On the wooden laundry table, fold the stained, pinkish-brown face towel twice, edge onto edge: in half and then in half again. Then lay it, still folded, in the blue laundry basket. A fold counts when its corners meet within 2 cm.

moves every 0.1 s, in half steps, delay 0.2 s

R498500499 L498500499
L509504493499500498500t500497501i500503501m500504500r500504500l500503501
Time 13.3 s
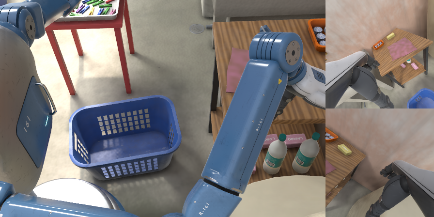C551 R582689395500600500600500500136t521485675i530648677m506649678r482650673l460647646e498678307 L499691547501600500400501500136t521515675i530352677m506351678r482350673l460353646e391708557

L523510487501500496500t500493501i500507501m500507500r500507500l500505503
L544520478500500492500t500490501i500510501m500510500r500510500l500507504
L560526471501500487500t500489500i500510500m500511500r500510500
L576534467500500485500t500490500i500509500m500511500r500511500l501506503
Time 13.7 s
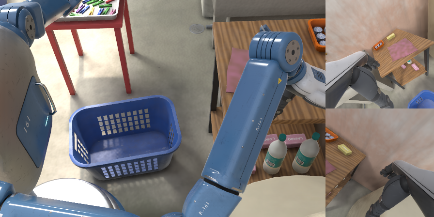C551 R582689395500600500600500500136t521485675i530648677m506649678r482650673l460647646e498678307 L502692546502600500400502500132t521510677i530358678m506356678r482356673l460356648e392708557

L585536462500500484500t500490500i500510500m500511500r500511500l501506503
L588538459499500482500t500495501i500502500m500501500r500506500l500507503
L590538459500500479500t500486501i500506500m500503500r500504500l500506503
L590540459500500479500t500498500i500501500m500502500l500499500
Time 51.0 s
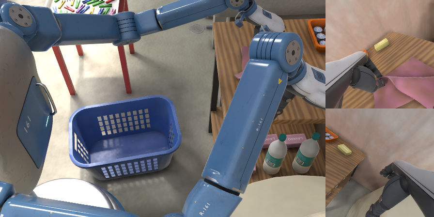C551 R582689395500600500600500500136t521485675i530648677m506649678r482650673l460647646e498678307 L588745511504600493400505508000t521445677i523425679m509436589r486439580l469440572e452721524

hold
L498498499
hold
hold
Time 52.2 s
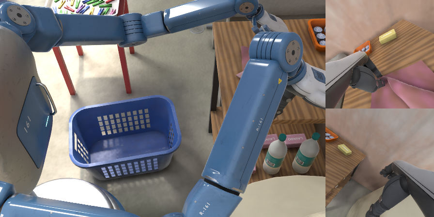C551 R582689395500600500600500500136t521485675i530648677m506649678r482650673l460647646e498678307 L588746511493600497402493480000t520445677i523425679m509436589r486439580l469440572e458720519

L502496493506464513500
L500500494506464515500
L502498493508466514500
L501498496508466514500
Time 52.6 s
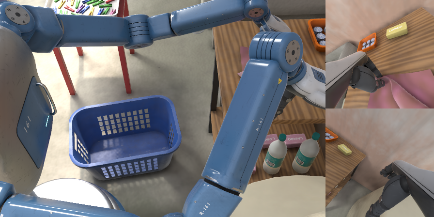C551 R582689395500600500600500500136t521485675i530648677m506649678r482650673l460647646e498678307 L589746510486599497411486456000t520445677i523425679m509436589r486439580l469440572e464717514

L501498496508470512500
L499498496505474511500
L499500496504482507500
hold
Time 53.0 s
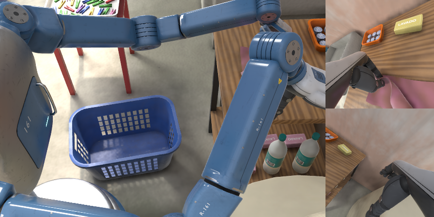C551 R582689395500600500600500500136t521485675i530648677m506649678r482650673l460647646e498678307 L589746510478597496425480437000t520445677i523425679m509436589r486439580l469440572e471713507

L499500496502498501500
hold
L498498499
hold
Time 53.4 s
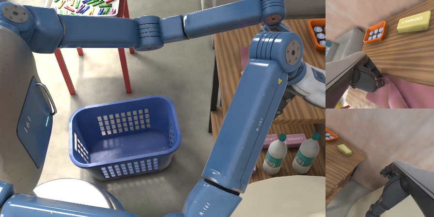C551 R582689395500600500600500500136t521485675i530648677m506649678r482650673l460647646e498678307 L589746509476597496430479432000t519445677i523425679m509436589r486439580l469440572e474712504

hold
hold
hold
hold
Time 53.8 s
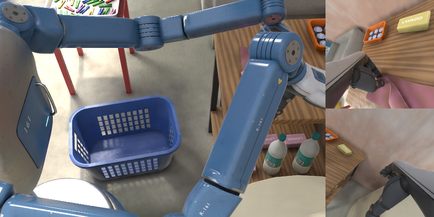C551 R582689395500600500600500500136t521485675i530648677m506649678r482650673l460647646e498678307 L589746510476597496430480432000t519445677i523425679m509436589r486439580l469440572e474712504

hold
hold
hold
hold
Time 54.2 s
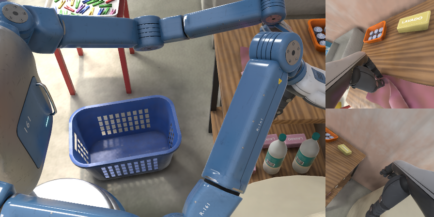C551 R582689395500600500600500500136t521485675i530648677m506649678r482650673l460647646e498678307 L589746510476597496430480432000t519445677i523425679m509436589r486439580l469440572e474712504

hold
hold
hold
hold
hold
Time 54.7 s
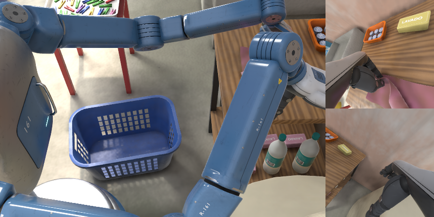C551 R582689395500600500600500500136t521485675i530648677m506649678r482650673l460647646e498678307 L589746510476597496430480432000t519445677i523425679m509436589r486439580l469440572e474712504

hold
hold
hold
hold
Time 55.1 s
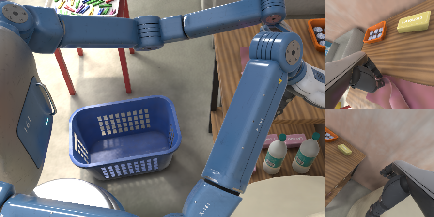C551 R582689395500600500600500500136t521485675i530648677m506649678r482650673l460647646e498678307 L589746510476597496430480432000t518445677i523425679m509436589r486439580l469440572e474712504

Lt506471489
hold
hold
hold
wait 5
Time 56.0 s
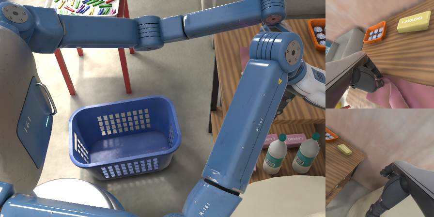C551 R582689395500600500600500500136t521485675i530648677m506649678r482650673l460647646e498678307 L589746510476597496430480432000t518445677i523426679m509436589r486439580l469440572e474712504

hold
hold
hold
hold
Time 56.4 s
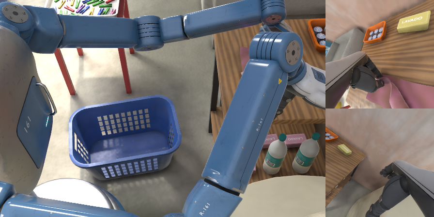C551 R582689395500600500600500500136t521485675i530648677m506649678r482650673l460647646e498678307 L589746510476597496430480432000t518445677i523426679m509436589r486439580l469440572e474712504

hold
hold
hold
hold
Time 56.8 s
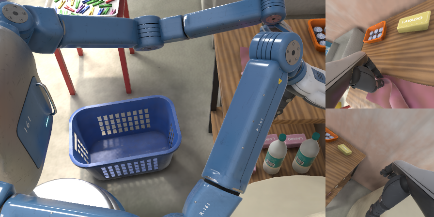C551 R582689395500600500600500500136t521485675i530648677m506649678r482650673l460647646e498678307 L589746510476597496430480432000t517445677i523426679m509436589r486439580l469440572e474712504

hold
hold
hold
hold
hold
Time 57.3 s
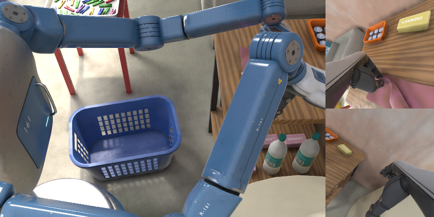C551 R582689395500600500600500500136t521485675i530648677m506649678r482650673l460647646e498678307 L589746510476597496430480432000t517445677i523426679m509436589r486439580l469440572e474712504

hold
hold
hold
hold
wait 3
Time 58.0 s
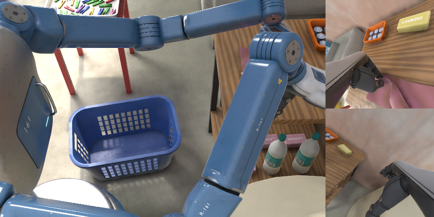C551 R582689395500600500600500500136t521485675i530648677m506649678r482650673l460647646e498678307 L589746510476597496430480432000t517445677i523426679m509436589r486439580l469440572e474712504

hold
hold
hold
hold
L498500499498510499500
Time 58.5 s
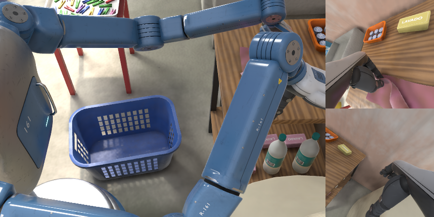C551 R582689395500600500600500500136t521485675i530648677m506649678r482650673l460647646e498678307 L589746510476597496430480432000t516445677i523426679m509436589r486439580l469440572e474712504

L498500499497520497500
L496502499495530495500
L493502498495534495500
L494502500494534493500
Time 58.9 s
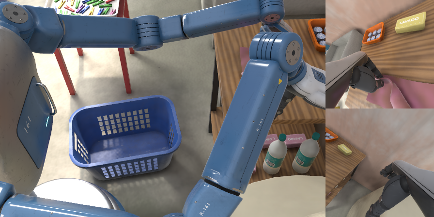C551 R582689395500600500600500500136t521485675i530648677m506649678r482650673l460647646e498678307 L589746510476597497425480437000t516445677i523426679m509436589r486439580l469440572e473712505

L496500499492534494500
L494502500492534494500
L494500500492534494500
L494502500492534494500
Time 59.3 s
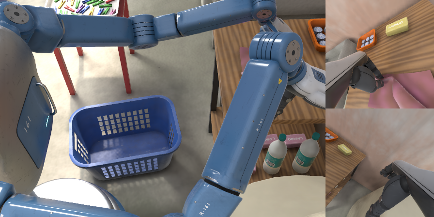C551 R582689395500600500600500500136t521485675i530648677m506649678r482650673l460647646e498678307 L588746509479598499411480458000t516444677i523426679m509436589r486439580l469440572e468715510

L496502499492534494500
L494502500494530493500
L496500499495524495500
L496500499495514497500
